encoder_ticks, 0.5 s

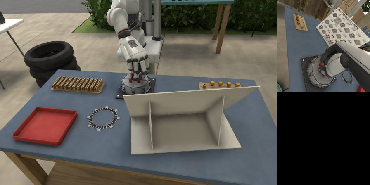R joints -3 -4 131 37 39 -87, 505 128 93, -1 0 -100, 71 70 -1, 24, tips 21 45 177, 33 89 178, 9 91 178, -14 57 90, -30 55 82. Torso joints 475. Base. Camera 1304 316 636, -75 -19 -64, -19 98 -7
2016,2007,3534,2467,2489,1057,24,21,45,177,33,89,178,9,91,178,-14,57,90,-30,55,82,475,0,0,2048

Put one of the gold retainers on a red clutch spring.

2002,1967,3507,2384,2532,1147,24,21,44,177,33,90,178,9,90,178,-14,57,94,-30,56,85,475,0,0,2048
